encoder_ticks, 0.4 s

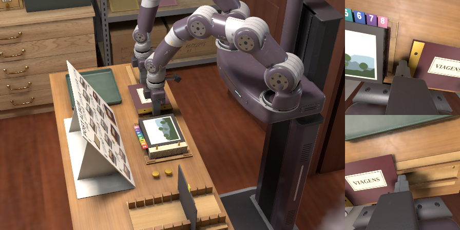R joints 28 35 36 95 1 15 -27, 373 -357 887, 0 1 -100, -6 -100 -1, 0. L joints -45 50 27 71 -1 33 42, 385 -138 888, 0 1 -100, -6 -100 -1, 0. Torso joints 791. Base. Camera 842 1343 2129, -26 -73 -63, -95 32 2
2372,2443,2456,3127,2063,2215,1746,0,1531,2616,2350,2851,2040,2427,2531,0,791,0,0,2048

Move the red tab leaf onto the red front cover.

2383,2424,2446,3134,2066,2238,1733,0,1539,2583,2355,2877,2042,2428,2521,3,791,0,0,2048
